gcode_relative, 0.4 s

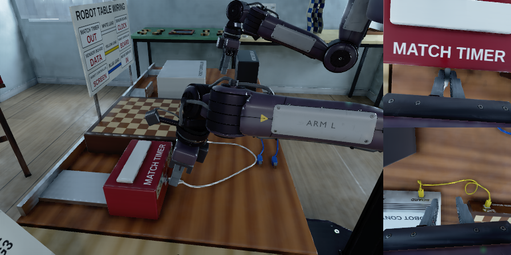R 471 -334 934, 20 4 -98, -20 98 0, 34. L 561 182 825, 30 0 -95, 1 -100 0, 10. Base. Camera 459 613 1216, 12 -86 -50, -99 -14 -1

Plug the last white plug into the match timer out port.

T2 G91 G1 X2.7 Y0.2 Z0.3 A0.0 B0.0 C0.0 S0.0
